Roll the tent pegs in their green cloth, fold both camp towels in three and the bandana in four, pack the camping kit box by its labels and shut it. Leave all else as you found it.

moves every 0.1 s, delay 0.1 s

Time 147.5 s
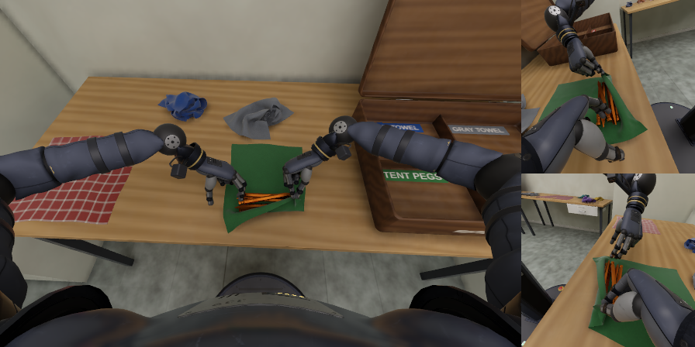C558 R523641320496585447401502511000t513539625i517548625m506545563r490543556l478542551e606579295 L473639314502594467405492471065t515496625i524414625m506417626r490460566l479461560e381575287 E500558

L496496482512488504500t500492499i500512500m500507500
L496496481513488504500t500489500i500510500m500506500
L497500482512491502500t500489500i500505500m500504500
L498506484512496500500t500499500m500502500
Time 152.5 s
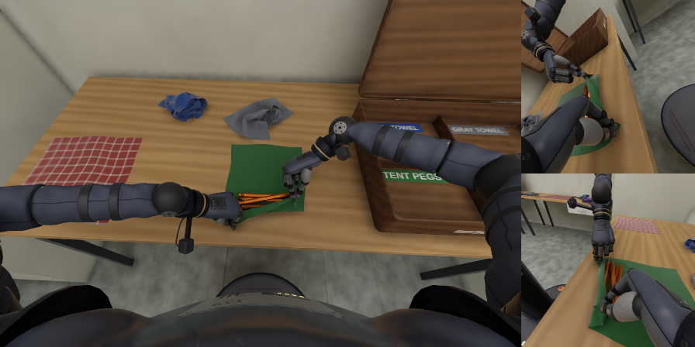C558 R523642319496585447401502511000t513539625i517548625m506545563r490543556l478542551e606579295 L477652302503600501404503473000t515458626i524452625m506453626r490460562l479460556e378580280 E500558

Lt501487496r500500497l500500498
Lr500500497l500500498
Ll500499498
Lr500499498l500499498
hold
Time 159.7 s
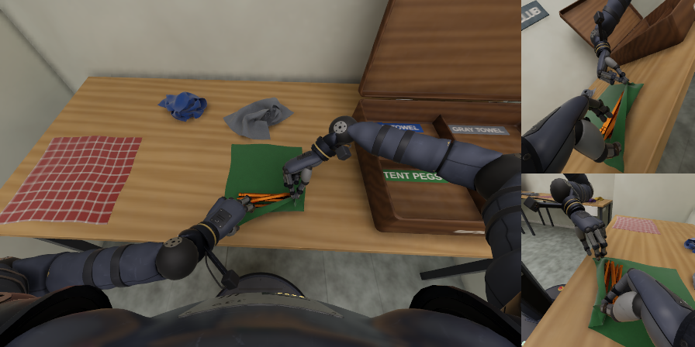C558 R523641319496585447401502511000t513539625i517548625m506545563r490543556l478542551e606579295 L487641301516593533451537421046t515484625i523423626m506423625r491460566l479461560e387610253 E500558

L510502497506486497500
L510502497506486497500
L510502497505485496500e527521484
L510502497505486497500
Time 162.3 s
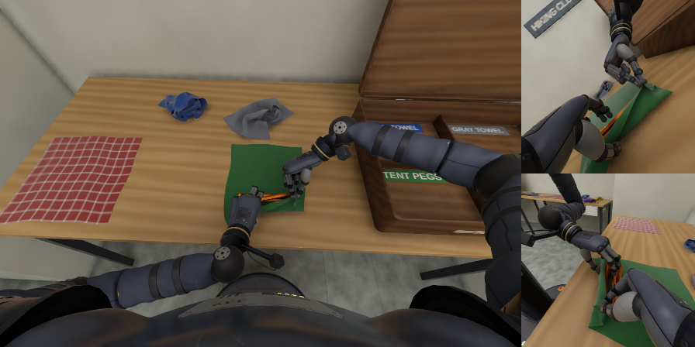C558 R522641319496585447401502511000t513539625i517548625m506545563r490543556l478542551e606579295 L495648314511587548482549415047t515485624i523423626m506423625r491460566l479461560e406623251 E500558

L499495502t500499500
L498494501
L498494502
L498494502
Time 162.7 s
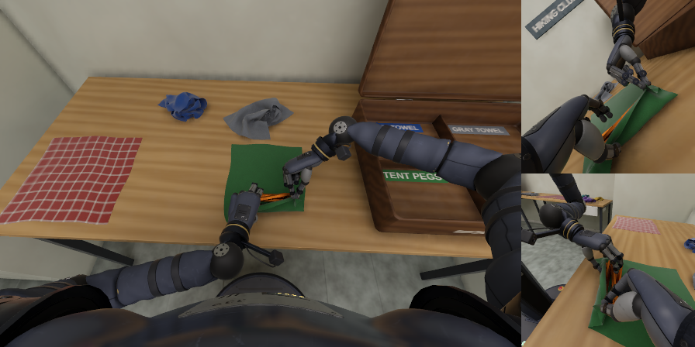C558 R523641319496585447401502511000t513539625i517548625m506545563r490543556l478542551e606579295 L494646315511587549482550415047t515484624i523423626m506423625r491460566l479461560e405622252 E500558

L498494502
hold
hold
hold
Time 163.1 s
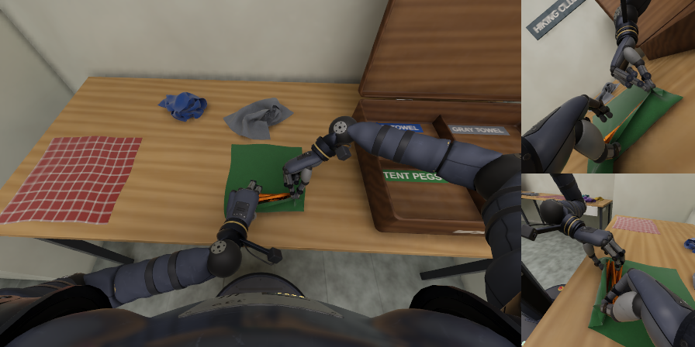C558 R523641319496585447401502511000t513539625i517548625m506545563r490543556l478542551e606579295 L494645316511587549482550415046t515484624i523423626m506423625r491460566l479461560e405622252 E500558

hold
L503502499
L507504498
L508505498
L508505498
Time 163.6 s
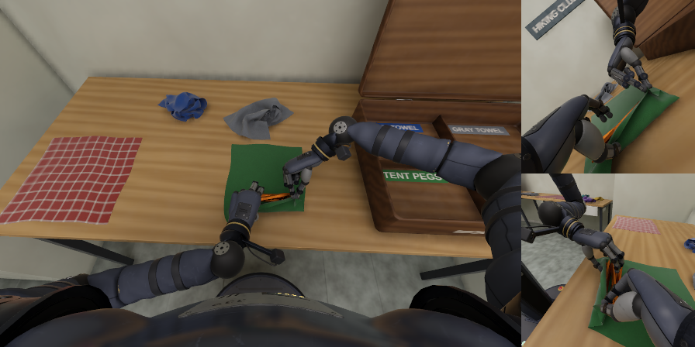C558 R523641319496585447401502511000t513539625i517548625m506545563r490543556l478542551e606579295 L496646315511587549482550415046t515484624i523423626m506423625r491460566l479461560e407623252 E500558

L508506497
L507505498
L507504500
L508503501e507502505
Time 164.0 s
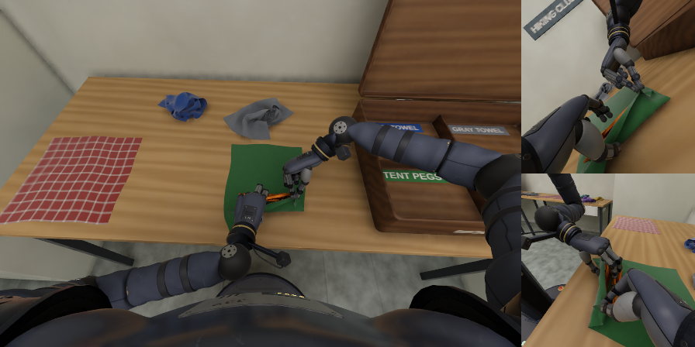C558 R523641319496585447401502511000t513539625i517548625m506545563r490543556l478542551e606579295 L499648315511587549482550415046t515484624i523423626m506423625r491460566l479461560e410625251 E500558

L508502502
L506501503
L502500506t501500500
L499498508
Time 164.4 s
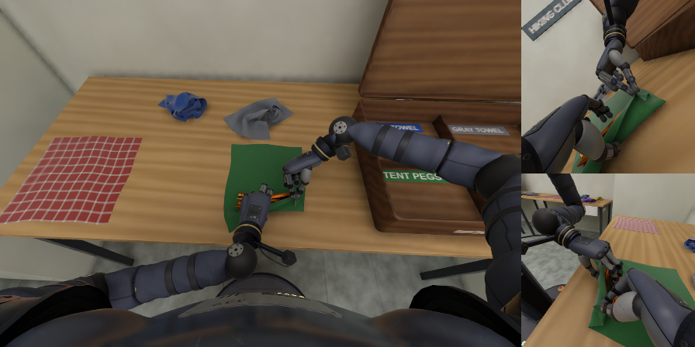C558 R523641319496585447401502511000t513539625i517548625m506545563r490543556l478542551e606579295 L502649316511587549482550415046t514484624i523423626m506423625r491460566l479461560e412625253 E500558

L496496506
L494494503
L494493502
L495494501
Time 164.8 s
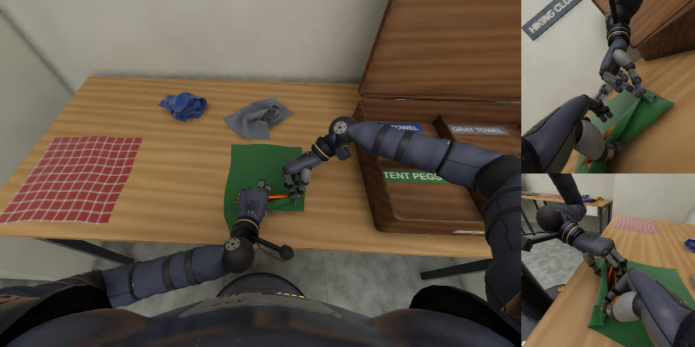C558 R523641319496585447401502511000t513539625i517548625m506545563r490543556l478542551e606579295 L500646318511587549482550415046t515484624i523423626m506423625r491460566l479461560e411624254 E500558

L495494501
L494494501
L492495501
L490497500
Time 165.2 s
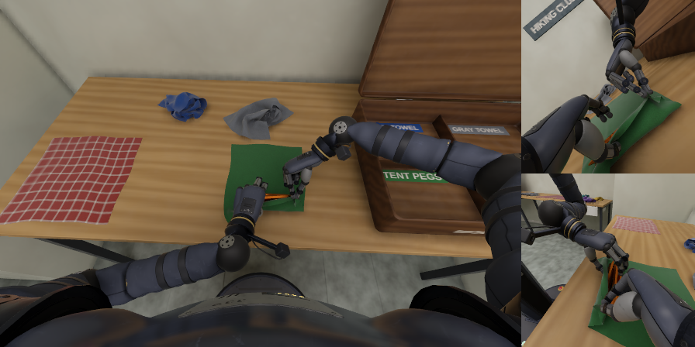C558 R522641319496585447401502511000t513539625i517548625m506545563r490543556l478542551e606579295 L497644318511587549482550415046t515484624i523423626m506423625r491460566l479461560e408623254 E500558

L490499500
L490499500
L491498499
L490498499
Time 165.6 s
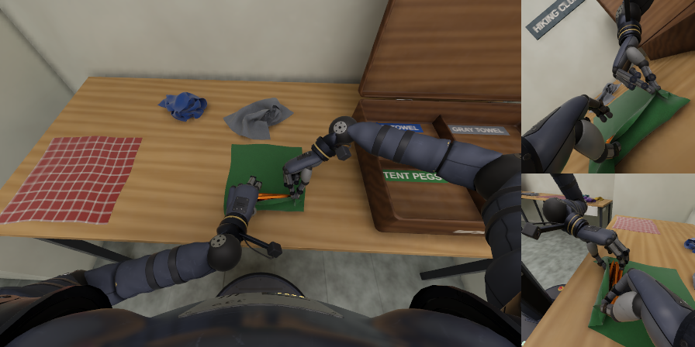C558 R523641319496585447401502511000t513539625i517548625m506545563r490543556l478542551e606579295 L492643318511587549482550415046t515484624i523423626m506423625r491460566l479461560e404621253 E500558

L490499500e490494501
L491499500e491494502
L494499500
hold
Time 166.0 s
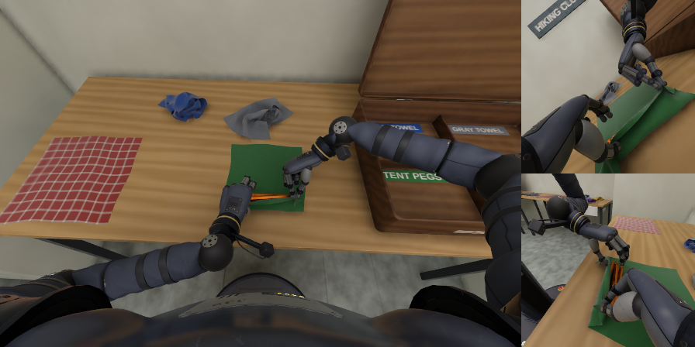C558 R523641319496585447401502511000t513539625i517548625m506545563r490543556l478542551e606579295 L489643318511587549482550415046t515484624i523423626m506423625r491460566l479461560e400619253 E500558

L500500500
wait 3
L499501499t500495500i500505500m500505500
L499502497
L499503496t500495500i500506500m500505500
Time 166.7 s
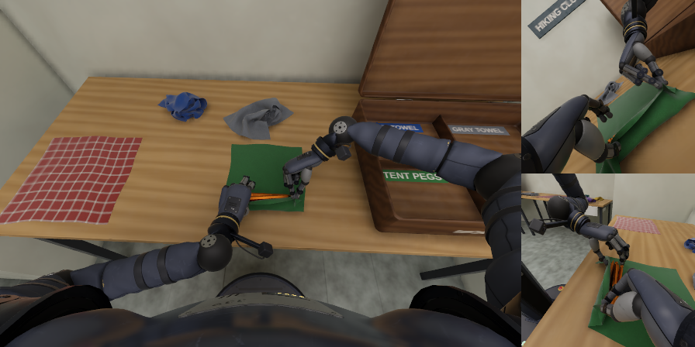C558 R523641319496585447401502511000t513539625i517548625m506545563r490543556l478542551e606579295 L488643318511587549482550415041t515481624i523425626m506425625r491460566l479461560e400619253 E500558

L499503496t500496500i500506500m500505500
L499504497t500496500i500506500m500505500
L499504497t500496500i500506500m500505500
L499503497t500496500i500506500m500505500
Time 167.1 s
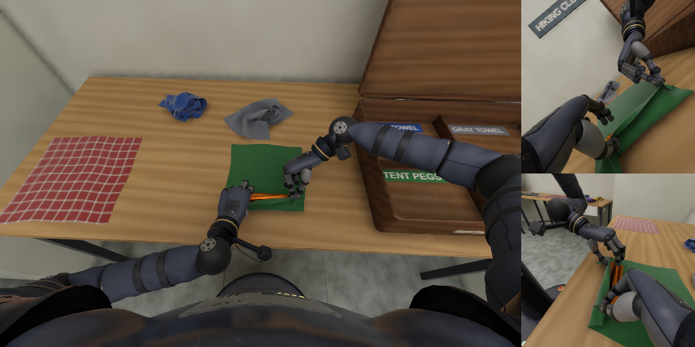C558 R523641319496585447401502511000t513539625i517548625m506545563r490543556l478542551e606579295 L488645316511587549482550415029t515476624i523433626m506432625r491460566l479461560e399619251 E500558

L499502497t499496500i500506500m500505500
L499502497t499495500i500506500m500505500
L499503497t500495500i500506500m500505500
L498503497t500495500i500506500m500505500
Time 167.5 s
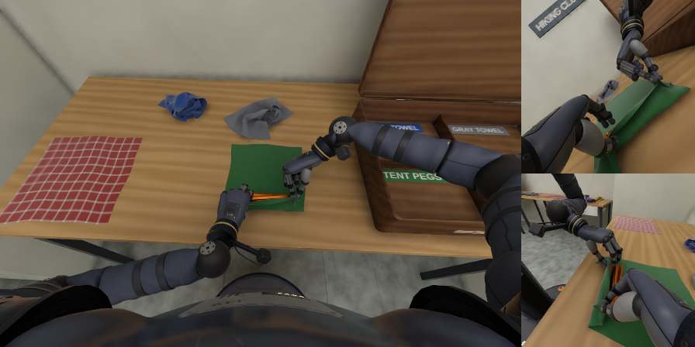C558 R523641319496585447401502511000t513539625i517548625m506545563r490543556l478542551e606579295 L488646315511587549482550415017t515471625i523440626m506438626r491460566l479461560e399619250 E500558

L498503497t500495500i500506500m500505500
Lt500495500i500507500m500505500
L500500499t500495500i500507499m500505500
Lt500495500i500507498m500506500
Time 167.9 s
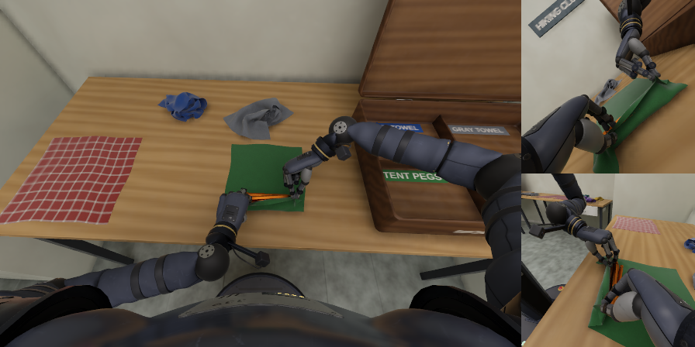C558 R523641319496585447401502511000t513539625i517548625m506545563r490543556l478542551e606579295 L487647314511587549482550415004t515465625i524448626m506444626r491460566l479461560e398619249 E500558

Lt500495500m500506500
Lt500494500m500506500
Lt500492499m500505499
Li499502500m500502499
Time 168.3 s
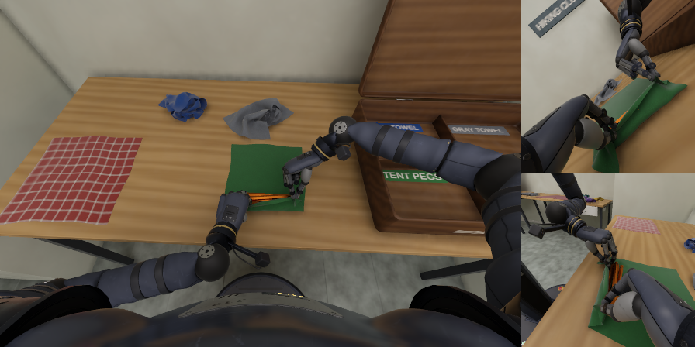C558 R522641319496585447401502511000t513539625i517548625m506545563r490543556l478542551e606579295 L487647314511587549482550415000t515463626i525451625m506450627r491460566l479461560e398619249 E500558

Lt500491497i498503499m500505497l500500499
Lt501487495i498506498m499507496r500500497l500500497
Lt501486495l501500497
Lr500500497
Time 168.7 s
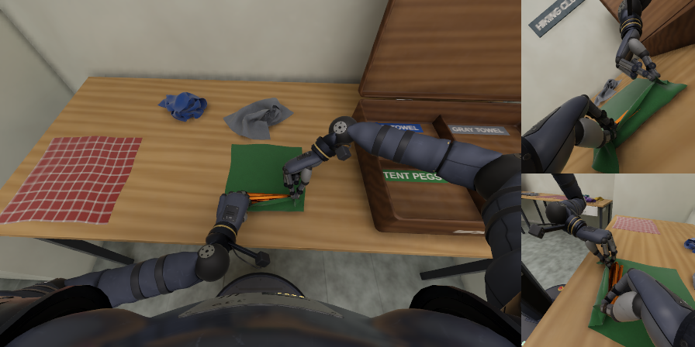C558 R522641319496585447401502511000t513539625i517549625m506545563r490543556l478542551e606579295 L487647314511587549482550415000t515462625i524451625m506450626r491460564l479461558e398619249 E500558

R500500501 L500498502497500501500i498505498r500500497l501499497
R500500502499500500500 L499496504493501502500
R500500503498500500500 L499495504491502502500r500500497l500500498
L499494504491503503500r499500497l500500498
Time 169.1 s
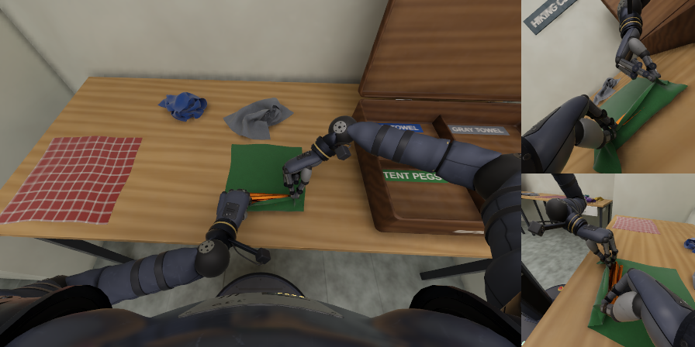C558 R522641320496584447401502511000t513539625i517549625m506545563r490543556l478542551e605580296 L487646315510590543480544412000t515461625i524451625m506450626r491460561l480460555e399618253 E500558

R500500502499500500500 L499494504491503503500l500500498
R501500502499500500500 L499494504491502502500r500499498l500499498
R501500503498500500500 L500494505491502502500t501487496
R500500503t504522492 L500494505491503503500l500499499e501494519
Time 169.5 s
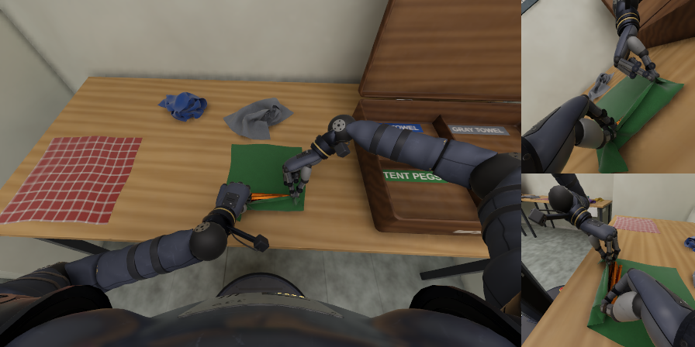C558 R523642321496583445401502511000t513539625i517549625m506545563r490543556l478542551e604580297 L487643316508595530475531408000t515461625i524450626m506450626r490460558l479460552e399617259 E500558

R500500502499500500500 L499494505491503503500r499499499l500499499e501494519
R501500502499500500500 L499494505491502502500e502495517
R501500503498500500500 L500496506491501502500r499498499l500499499e505496517
R500501503 L500499508491500503500
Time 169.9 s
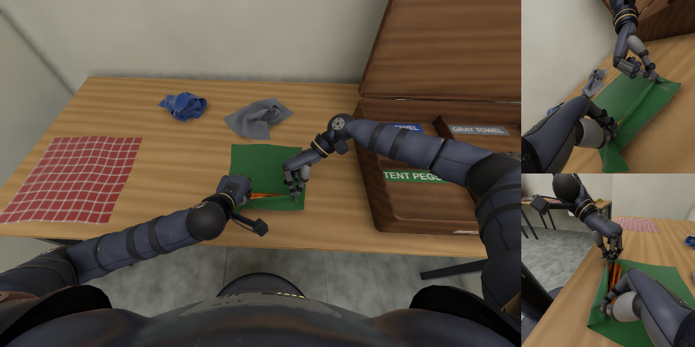C558 R523641322496582443401502511000t513539625i517549625m506545563r490543556l478542551e603580297 L487641318505598516471517406000t515461625i525450626m506450626r490459557l478459551e400615267 E500558

R500501503498500500500 L499500509490500503500
R501501503 L499500509490500503500r500499500
R501501503499500500500 L500500509490500503500
R500501503498500500500 L500500508490500504500
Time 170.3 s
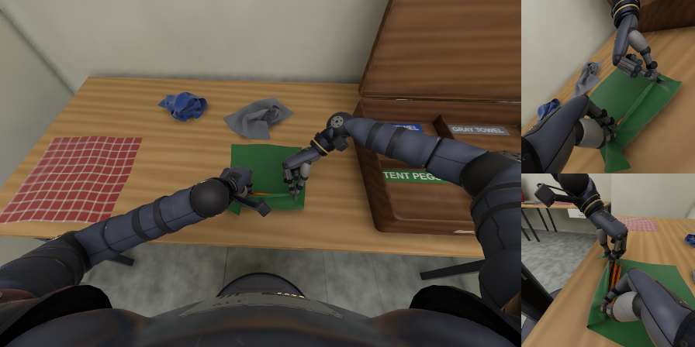C558 R523642323495581441401502511000t513539625i517549625m506545563r490543556l478542551e602581298 L486641321501600502471502404000t515461625i525450626m506450626r490457556l478458551e404613274 E500558

R500501503 L500500508491500504500
R501501503498500500500 L499501509491500503500
L499500506494500502500
hold
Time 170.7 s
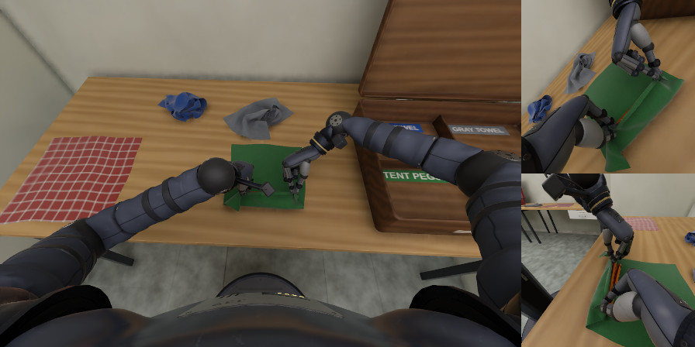C558 R523642324495579439401502511000t513539625i517549625m506545563r490543556l478542551e600582299 L486641324496599488471487405000t515461625i525450626m506450626r490457556l478458551e408612279 E500558

L500500500500500500500
hold
hold
L499500500
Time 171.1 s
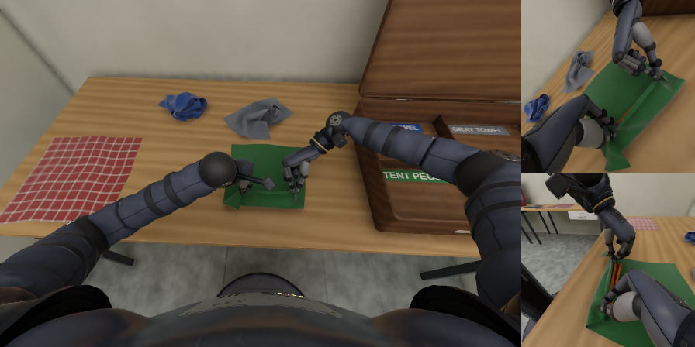C558 R523642325495579439401502511000t513539625i517549625m506545563r490543556l478542551e600582299 L486641324496599487471486405000t515461625i525450626m506450626r490457556l478458551e408612280 E500558

R501501501 L499501502498500501500
R501502503 L499502504496500501500
R501503505 L500503507494500502500
R501503506 L500503508494500502500
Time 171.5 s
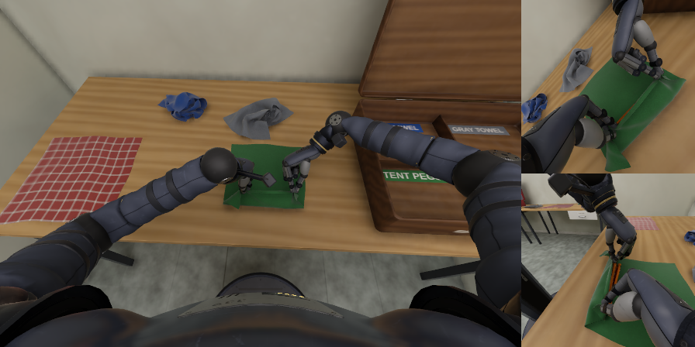C558 R523643326495579439401502511000t513539625i517549625m506545563r490543556l478542551e599582299 L486642326494598481471480406000t515461625i525450626m506450626r490457556l478458551e410612282 E500558

R501503506 L500503508494500502500
R502502506 L500504507494500502500
R502502505 L500504507494500502500
R502503506 L499503508494500502500
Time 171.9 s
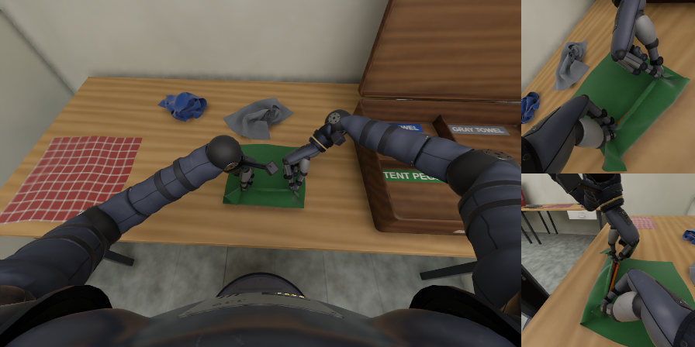C558 R523644328495579439401502511000t513539625i517549625m506545563r490543556l478542551e598583300 L487643329492596472472470409000t515461625i525450626m506450626r490457556l478458551e414611285 E500558

R501504505e496498504 L499503507494500502500
R501505505501500500500 L499504506495500502500
R502505504 L500505506496500502500
R502505504501500499500 L500506505496500502500
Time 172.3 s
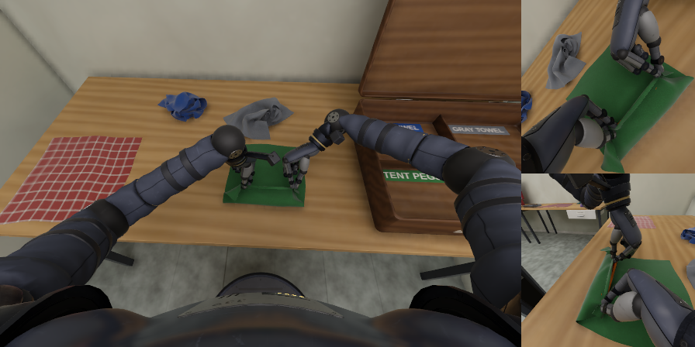C558 R523646330495579439401502511000t513539625i517549625m506545563r490543556l478542551e596583301 L487645331489593464472462412000t515461625i525449626m506450626r490457556l478458551e417610288 E500558

R502505504502500499500 L499506505496500502500
R502506504 L498506506496500502500
R502506504501500500500 L499506506496500501500
R502506504501500500500 L499506505496500501500
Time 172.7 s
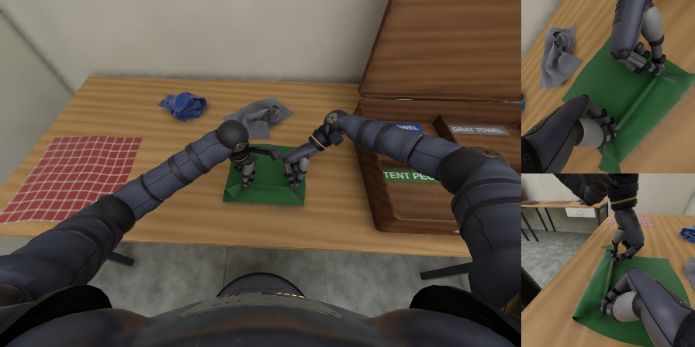C558 R524648332495580441401502511000t513539625i517549625m506545563r490543556l478542551e595584302 L487647333487590457473456415000t515461625i525449626m506450626r490457556l478458551e420609290 E500558

R501504503 L499505504497500501500
hold
hold
hold
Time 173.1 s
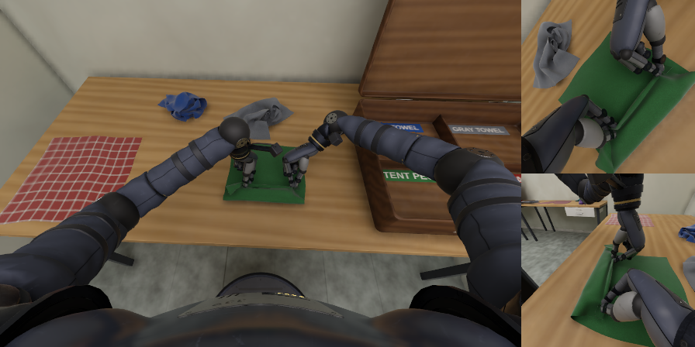C558 R524649333495581441401502511000t513539625i517549625m506545563r490543556l478542551e594584302 L487648334487588455473453416000t515461625i525449626m506450626r490457556l478458551e421609291 E500558

hold
hold
L499501502t501488496i498506498m500506497
L499501503t500495498i499500499m500499498r500501502l500501501
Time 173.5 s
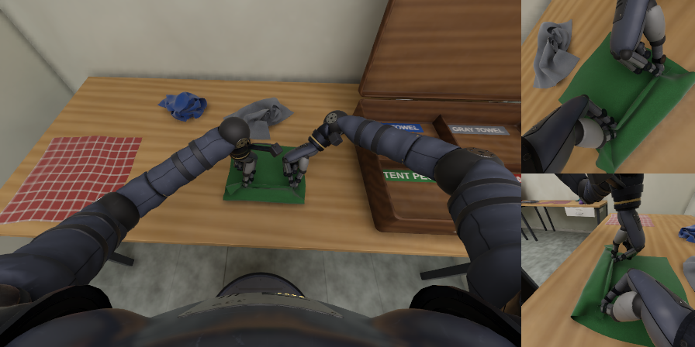C558 R524649333495581441401502511000t513539625i517549625m506545563r490543556l478542551e594584302 L487648334487588455473453416000t515461625i525449626m506450626r490457556l478458551e421609291 E500558

L499500503t500504499i500490501m500491499r500501504l501502505
L500500503t499509499i499489499m500487499r500502508l501502508
L500500503t499509500i500487500m500488500r500501504
L501500503i499492498m500494500r500500502
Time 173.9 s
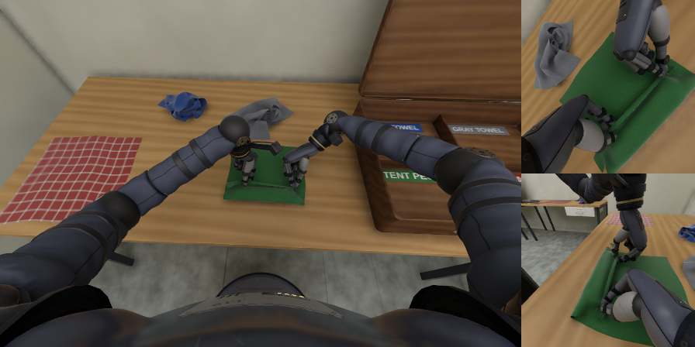C558 R524649333495581441401502511000t513539625i517549625m506545563r490543556l478542551e594584302 L487648336486588455474453416014t515468624i524440626m506438625r490459563l479461558e421608292 E500558

R500500500 Lt500502500i500497499m500499500r500500502
Lr500501503
Lr500500502
Lr500500501
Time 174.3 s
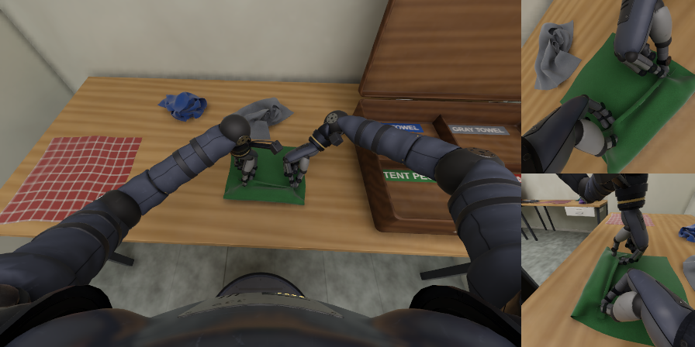C558 R524649333495581441401502511000t513539625i517549625m506545563r490543556l478542551e594584302 L487648336486588455474453416018t515470624i524437625m506437625r490460565l479460559e422608292 E500558

hold
L500500500l500501501
L500499500
L499495501504500499500
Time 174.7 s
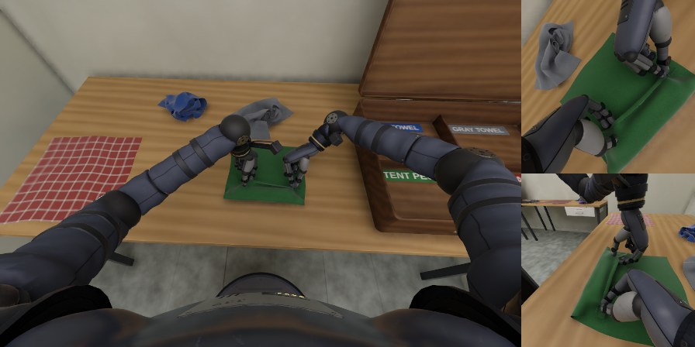C558 R524649333495581441401502511000t513539625i517549625m506545563r490543556l478542551e594584302 L487648336486588455474453416018t515470624i524437625m506437625r490460566l479461560e422608292 E500558

L497490501507500498500
L496488500508500498500
L497487500509500497500
L495488496510501496500e482498493
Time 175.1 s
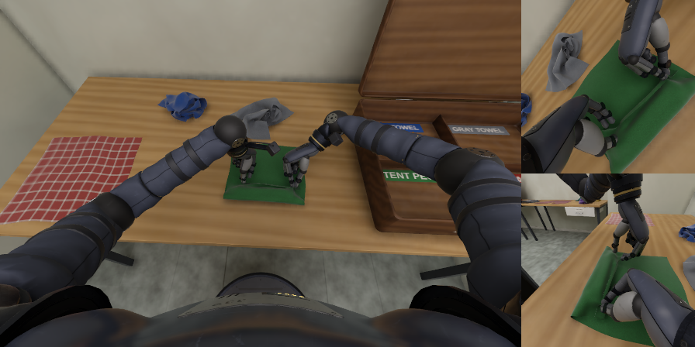C558 R524649333495581441401502511000t513539625i517549625m506545563r490543556l478542551e594584302 L486643337490594466472465411018t515470624i524437625m506437625r490460566l479461560e417608290 E500558

L493490492510502496500
L492492490510503496500
L492492490511503496500
L492491490511502496500
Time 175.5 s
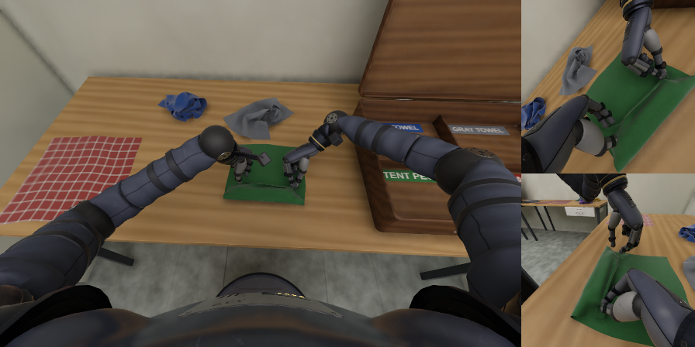C558 R524649333495581441401502511000t513539625i517548625m506545563r490543556l478542551e594584302 L483640334494598482467482407018t515470624i524437625m506437625r490460566l479461560e408608284 E500558

L492491490510502497500
L492492490510503497500
L493492490510503496500
R500500500501500500500 L495495494506502497500
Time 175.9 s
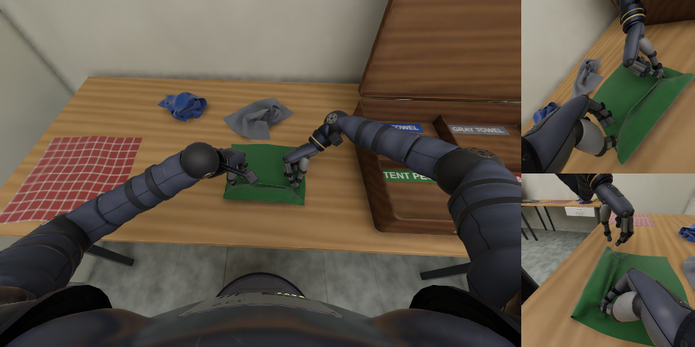C558 R524649333495581441401502511000t513539625i517548625m506545563r490543556l478542551e594584302 L480636330499600498463498407018t515470624i524437625m506437625r490460566l479461560e399608277 E500558

hold
hold
hold
R501500501t504520493i503485493r500500501l500500501
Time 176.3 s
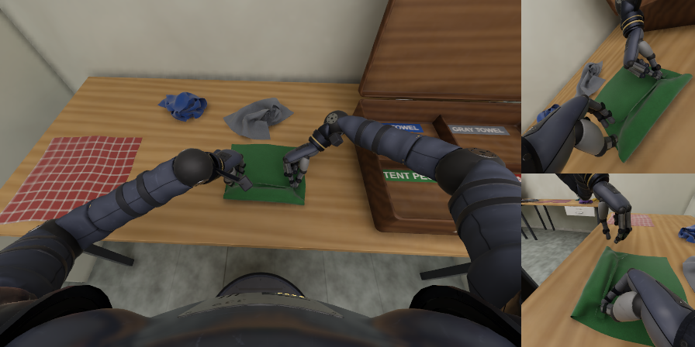C558 R524649333495581442401502511000t513539625i517549625m506545563r490543556l478542551e594584302 L479635330500600500462500407018t515470624i524437625m506437625r490460566l479461560e398608276 E500558

R502500501t503509497i501496498m500499505r500499504l501498502
R502499502t502496498i499510500m500500506r500498508l501498505
R502500502t502491499i498514500m500498508r500499505l501498507
Rt502490499i498514500m500500507l500499506
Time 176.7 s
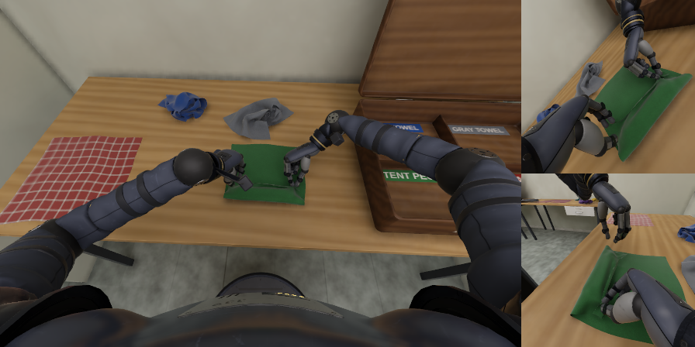C558 R525649334495581442401502511000t515536624i516557625m506544569r490541562l479539556e594584302 L479635330500600500462500407018t515470624i524437625m506437625r490460566l479461560e398608276 E500558

Rt501494500i499508500m500500502r500500502
Rt500498500i500502500m500500502
Rr500500502
Ri500499501r500500502
hold
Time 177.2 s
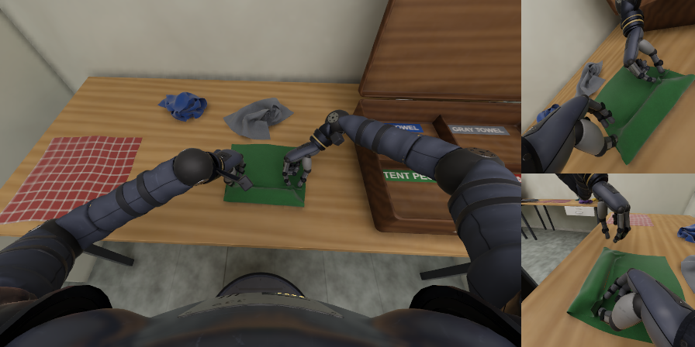C558 R525650334495581442401502511009t515530624i516564625m506543574r490541565l478539559e594584302 L479635330500600500462500407018t515470624i524437625m506437625r490460566l479461560e398608276 E500558

R501499500r500499501
R501496502501500500500
R501493504503500500500
R501492504505500500500
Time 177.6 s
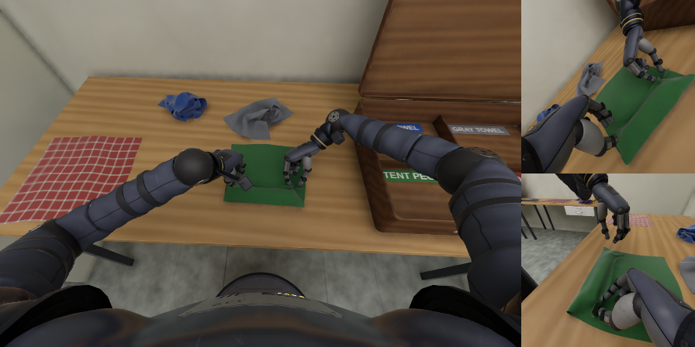C558 R525648335495582443401502511009t515530624i515563626m506543574r490540566l478539559e595583302 L479635330500600500462500407018t515470624i524437625m506437625r490460566l479461560e398608276 E500558

R502491504505500499500
R502491505505500499500
R502492504505500500500
R503491501506505499500 L497499499500502500500
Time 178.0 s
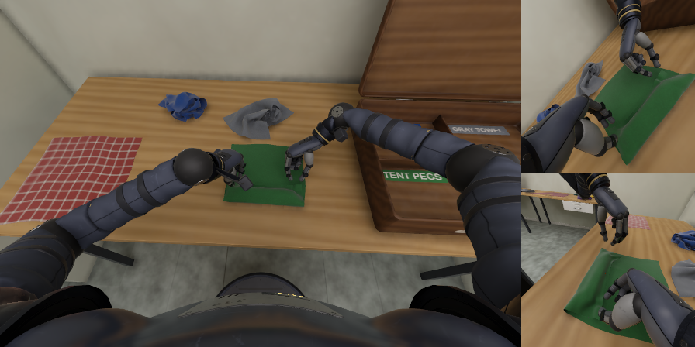C558 R526645337496586450401502511009t515530624i515563626m506543574r490540566l478539559e598581301 L479635330500600500462500407018t515470624i524437625m506437625r490460566l479461560e398608276 E500558

R504490497508510497500 L494497498500504500500
R504490494509513495500 L492496498500505500500
R504490493509513495500e525483486 L492496498500505500500
R504491493509513496500e523482486 L492496499500505500500
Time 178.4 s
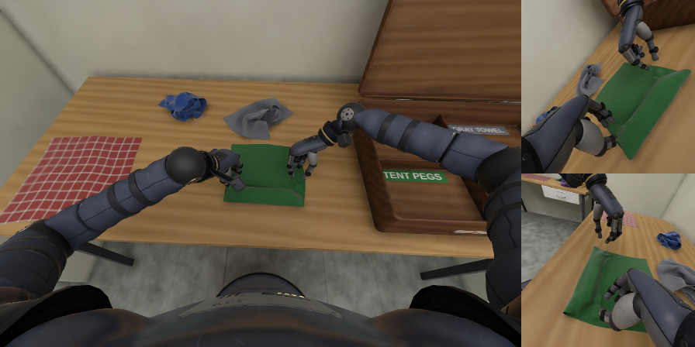C558 R528641336494592462404505529009t515530624i515563626m506543574r490540566l478539559e608575296 L476634329500600500456500410018t515470624i524437625m506437625r490460566l479461560e394605275 E500558

R503491494509513496500 L491496499500505500500
R503490494509513496500 L492497499500504500500
R504490493509513496500 L492497499500504500500
R504491493509513496500 L492496499500505500500
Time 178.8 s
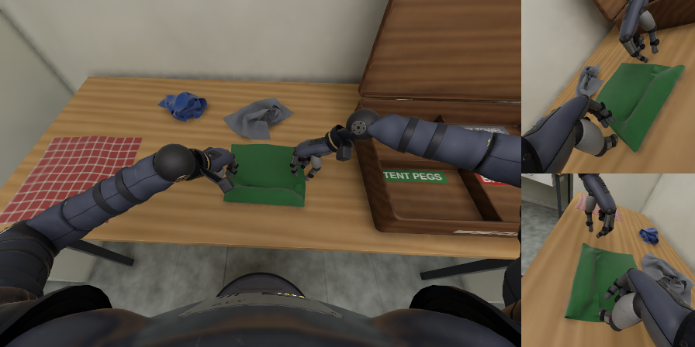C558 R529637334494597477412506548009t515530624i515563626m506543574r490540566l478539559e617568290 L473633328500600500450500413018t515470624i524437625m506437625r490460566l479461560e389602273 E500558

R503491493508513496500 L491496499500505500500
R503491493508512496500 L492497498500505500500
R503491494509512496500 L492497498500505500500
R503491494509513495500 L492497498500505500500
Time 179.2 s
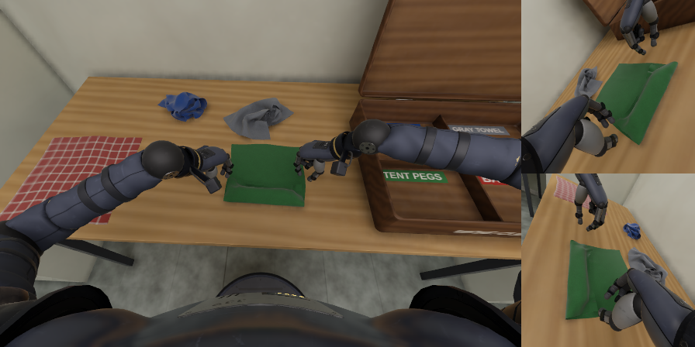C558 R531633331497600491423503564009t515530624i515563626m506543574r490540566l478539559e621565285 L469631328500600500443500418018t515470624i524437625m506437625r490460566l479461560e385598272 E500558

R503491494508513496500 L492497499500505500500
R502494497506508498500 L495498499
R501498500502503499500 L498499500
hold
